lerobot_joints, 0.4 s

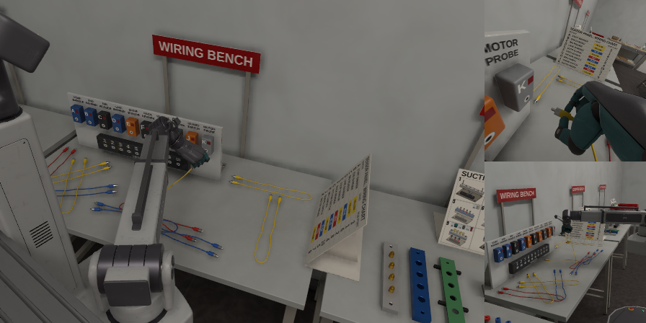R joints -40 92 129 -42 -90 119, 629 314 167, 34 11 -93, 30 -95 0, 0, tips 18 36 104, 19 59 104, 7 32 70, -8 29 64, -17 31 57. Torso joints 680. Base. Camera -271 -493 1047, 68 45 -58, 59 -81 6
{"j1.pos": -40.2, "j2.pos": 91.8, "j3.pos": 129.2, "j4.pos": -41.6, "j5.pos": -89.5, "j6.pos": 119.5, "grip.pos": 0, "thumb_x.pos": 18.1, "thumb_y.pos": 35.6, "thumb_z.pos": 104.1, "index_x.pos": 18.9, "index_y.pos": 58.5, "index_z.pos": 104.0, "middle_x.pos": 6.7, "middle_y.pos": 32.5, "middle_z.pos": 69.9, "ring_x.pos": -7.6, "ring_y.pos": 28.6, "ring_z.pos": 64.0, "little_x.pos": -17.1, "little_y.pos": 31.1, "little_z.pos": 57.0, "t1.pos": 680.0, "forward.pos": 0.0, "left.pos": 0.0, "turn_left.pos": 0.0}

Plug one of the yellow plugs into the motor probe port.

{"j1.pos": -39.8, "j2.pos": 91.7, "j3.pos": 137.6, "j4.pos": -41.8, "j5.pos": -89.3, "j6.pos": 119.3, "grip.pos": 0, "thumb_x.pos": 18.1, "thumb_y.pos": 38.7, "thumb_z.pos": 101.9, "index_x.pos": 19.9, "index_y.pos": 53.3, "index_z.pos": 101.6, "middle_x.pos": 6.6, "middle_y.pos": 32.5, "middle_z.pos": 69.8, "ring_x.pos": -7.9, "ring_y.pos": 28.7, "ring_z.pos": 62.6, "little_x.pos": -16.1, "little_y.pos": 31.2, "little_z.pos": 57.5, "t1.pos": 680.0, "forward.pos": 0.1, "left.pos": -0.1, "turn_left.pos": 0.0}
